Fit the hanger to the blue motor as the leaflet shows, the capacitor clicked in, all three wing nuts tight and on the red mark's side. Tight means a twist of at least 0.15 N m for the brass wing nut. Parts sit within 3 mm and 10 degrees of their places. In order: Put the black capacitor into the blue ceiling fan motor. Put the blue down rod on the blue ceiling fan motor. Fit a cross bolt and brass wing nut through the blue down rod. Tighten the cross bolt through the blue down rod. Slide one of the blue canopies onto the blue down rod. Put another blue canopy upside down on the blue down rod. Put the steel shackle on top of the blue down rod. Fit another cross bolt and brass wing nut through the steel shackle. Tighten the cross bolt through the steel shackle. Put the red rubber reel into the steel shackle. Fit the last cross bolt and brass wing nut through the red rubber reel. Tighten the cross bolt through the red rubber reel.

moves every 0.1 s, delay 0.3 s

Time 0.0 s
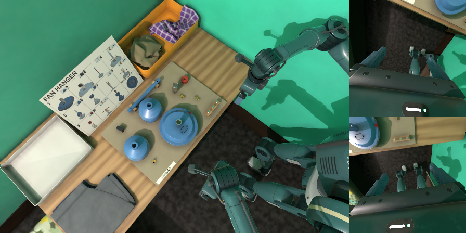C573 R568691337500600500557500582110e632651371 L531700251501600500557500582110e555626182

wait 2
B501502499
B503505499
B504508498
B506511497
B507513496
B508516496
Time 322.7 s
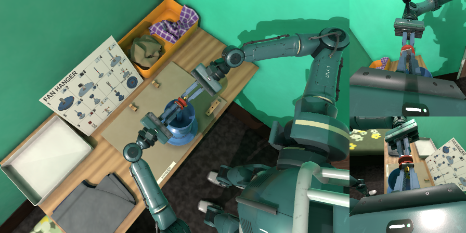C573 R506674321428550451432466565011e620639352 L501673313568500574566545440009e498686208

hold
L502500500502500501500
hold
R498500500
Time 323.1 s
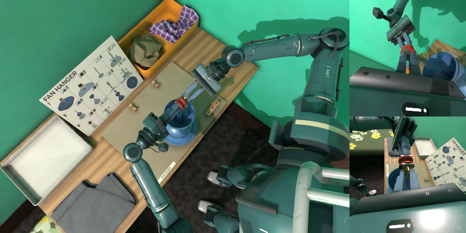C573 R506674320428550451432466565011e619639352 L500673313567500574524594478009e500687209

hold
R500500501500501500500
R501500502 L502499500
R501500503
R501500503
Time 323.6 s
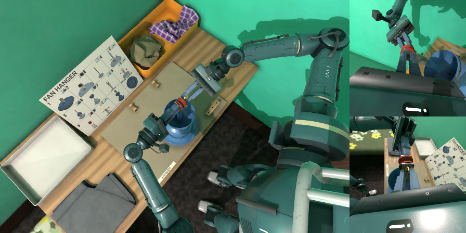C573 R506674320429550451432466565011e619639352 L500673313567500574521596481009e501687209

hold
hold
R500501503
hold
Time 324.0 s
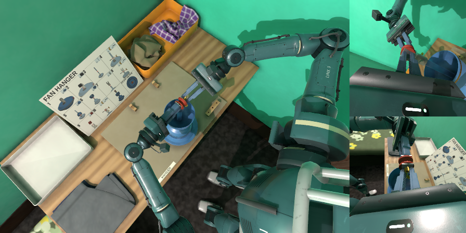C573 R506674321429550451432466565011e620639352 L501673313567500574521596481009e501687209

hold
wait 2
L499500499500501499515
L499500499500501499509
hold
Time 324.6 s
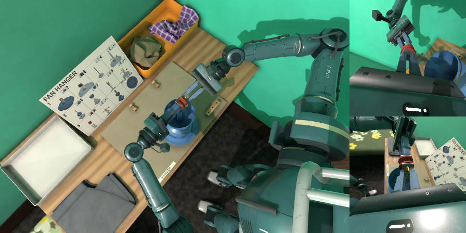C573 R506674321429550451432466565011e620639352 L501673313567500574521596481009e501687209

L500500499
L500500500495500495500
R500500499 L500500500481500481500e495497497
R499500499 L500500500469500467500
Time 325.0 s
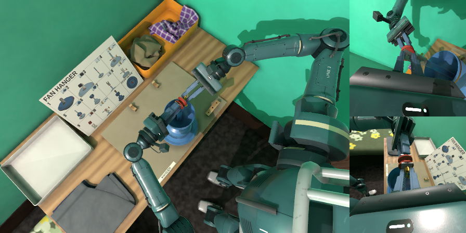C573 R506674322428550452432466565011e620639352 L501673313568499574521596481018e501687209

R499500498 L500500500463499460500
R499500499 L500500500462499459500
R499500499 L500500500462500459500e493495496
R499500499 L500500500462500459500
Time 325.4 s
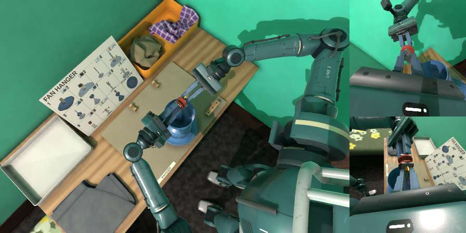C573 R506674321428550452432466565011e620639352 L501672313568500573544581460018e499686208

R499500499 L499500500462500459500
L500500500462500459500
L500501500462499459500e493496495
L500500500462499459500
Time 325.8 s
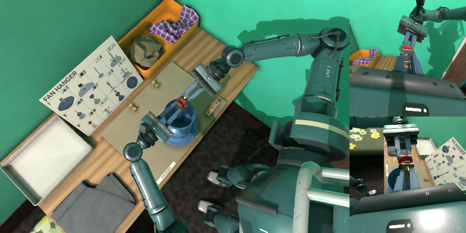C573 R506674321428550452432466565011e620639352 L501672313568500574573503432018e497685207

L500500500462499458500
L500500500463500459500
L500500500463500459500e492493496
L500500500462500459500
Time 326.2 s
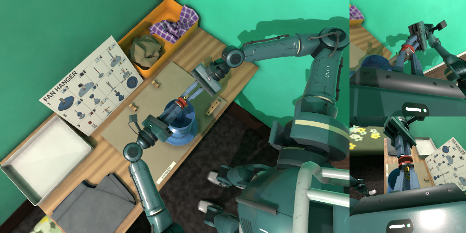C573 R506674321428550452432466565011e619639352 L501672313568500574553430452018e495683205

L499500500462500459500
L500500500463500459500
L500500500463499459500e492492495
L500500499462499459500
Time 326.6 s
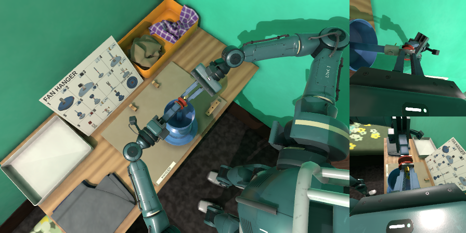C573 R506674321428550452432466565011e619639352 L501673313568500573499400501018e492681204

L499500499462500460500
L500500500463500459500
L500500501463499459500
L500500500462500459500
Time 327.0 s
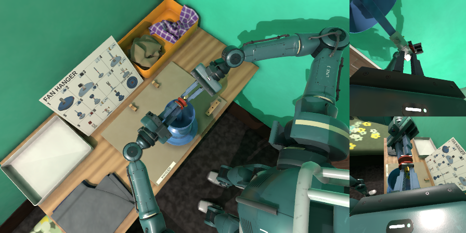C573 R506674321428550452432466565011e619638352 L501672313568500574446432549018e489678202

L500500500462500459500
L500500500463500459500e499499500
L500500500463499459500e501503500
L500500500466500464500e502503500
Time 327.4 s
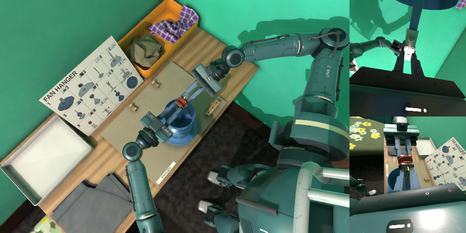C573 R506674321428550452432466565011e619639352 L501673313568500574427496568018e486674201

L500500500480500479500
L500500500
hold
L500500500500500500482
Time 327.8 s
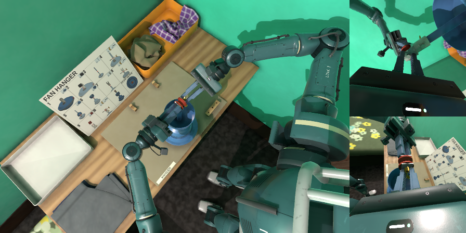C573 R506674321428550452432466565011e619639352 L501672313568500573448570548018e486674201

hold
hold
hold
L501499500505500505500
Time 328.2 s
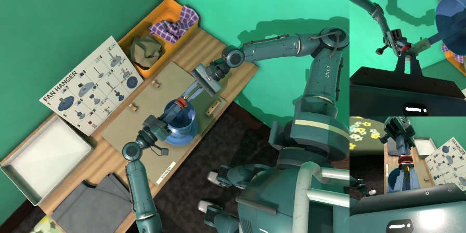C573 R506674321428550452432466565011e619639352 L501673313568500574450573546010e486674201

L501500500519500520500
L501500500532501534500
L501500500537501541500
L501499500538501541500e507507503
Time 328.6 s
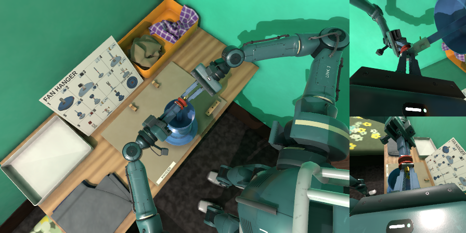C573 R506674321428550451432466565011e619639352 L501673313567500574445567550009e486675201

L501499499539501542500
L501500500539501542500
L501500500539501542500
L501500500538501541500
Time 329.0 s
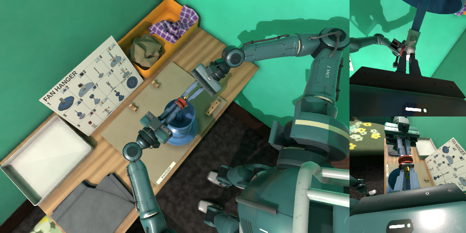C573 R506674321428550451432466565011e620639352 L501673313568500574426505567009e489678202

L501500500539501542500e506505503
L501499500539501542500
L501499500538501541500
L501499500539501542500
